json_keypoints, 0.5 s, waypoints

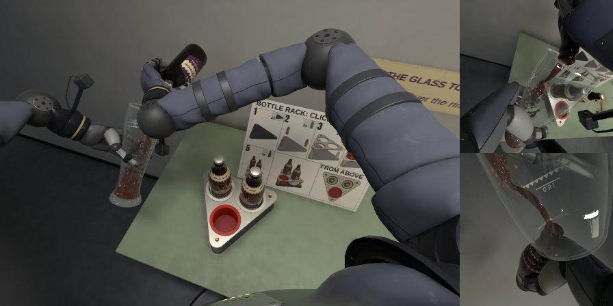R 645 -47 1228, 68 -68 -27, 71 70 1, 61, tips 21 12 125, 20 88 127, 4 88 126, -13 83 121, -27 87 110. L 492 88 1130, -71 -52 -47, -67 30 68, 50, tips 14 -13 124, 21 -77 125, 5 -79 125, -13 -81 121, -27 -82 109. Base. Head -19 54. Camera 121 -23 1599, 55 -19 -81, -32 -95 0
{"right": {"points": [563.7, 35.0, 1261.1, 616.3, -75.3, 1228.0, 673.6, -18.7, 1228.5], "thumb": [20.9, 12.2, 124.7], "index": [20.4, 87.8, 127.0], "middle": [3.9, 87.9, 126.2], "ring": [-12.8, 82.9, 121.3], "little": [-27.0, 87.1, 109.8]}, "left": {"points": [577.9, 150.3, 1187.4, 468.8, 99.0, 1154.2, 516.0, 77.6, 1106.7], "thumb": [14.5, -13.0, 123.9], "index": [20.9, -77.4, 125.4], "middle": [4.5, -79.2, 125.5], "ring": [-12.7, -80.8, 121.3], "little": [-27.2, -82.1, 109.3]}, "base": [0.0, 0.0, 0.000], "head": [-0.324, 0.950]}

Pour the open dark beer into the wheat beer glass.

{"right": {"points": [561.3, 36.5, 1261.7, 619.9, -69.3, 1232.7, 666.8, -22.9, 1233.3], "thumb": [17.6, 44.8, 117.6], "index": [20.7, 79.1, 127.4], "middle": [4.2, 70.3, 123.2], "ring": [-12.9, 82.8, 121.3], "little": [-27.2, 87.8, 109.8]}, "left": {"points": [576.6, 150.3, 1189.5, 472.5, 96.9, 1151.0, 510.0, 80.0, 1113.4], "thumb": [17.1, -43.8, 117.2], "index": [20.1, -59.0, 122.3], "middle": [4.4, -67.8, 123.2], "ring": [-12.4, -75.7, 120.6]}}
